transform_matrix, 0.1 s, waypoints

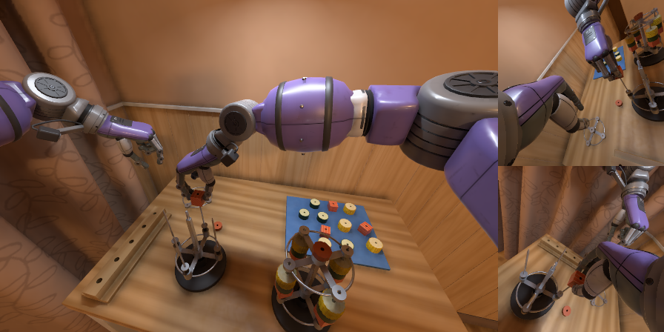R 445 125 219, -2 4 -100, 19 98 3, 23, tips 16 28 124, 24 67 125, 6 67 125, -10 43 56. L 524 261 261, 13 -10 -99, -36 92 -14, 10, tips 15 -29 124, 15 -65 125, 7 -43 74, -10 -40 66. Base. Camera 117 0 531, 82 0 -57, 0 -100 0
right matrix: -0.981 0.193 -0.019 0.445 0.192 0.981 0.039 0.125 0.026 0.034 -0.999 0.219; gripper: 0.023; thumb: 0.016 0.028 0.124; index: 0.024 0.067 0.125; middle: 0.006 0.067 0.125; ring: -0.010 0.043 0.056
left matrix: -0.924 -0.360 0.131 0.524 -0.374 0.922 -0.098 0.261 -0.085 -0.140 -0.987 0.261; gripper: 0.010; thumb: 0.015 -0.029 0.124; index: 0.015 -0.065 0.125; middle: 0.007 -0.043 0.074; ring: -0.010 -0.040 0.066
base: 0.000 0.000 0.000

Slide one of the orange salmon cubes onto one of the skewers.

right matrix: -0.981 0.193 -0.018 0.445 0.192 0.981 0.038 0.125 0.025 0.034 -0.999 0.214; gripper: 0.009; thumb: 0.017 0.037 0.122; index: 0.023 0.062 0.124; middle: 0.006 0.063 0.124
left matrix: -0.924 -0.361 0.128 0.524 -0.374 0.922 -0.098 0.261 -0.082 -0.139 -0.987 0.261; thumb: 0.015 -0.029 0.125; middle: 0.006 -0.043 0.074
base: 0.000 0.000 0.001
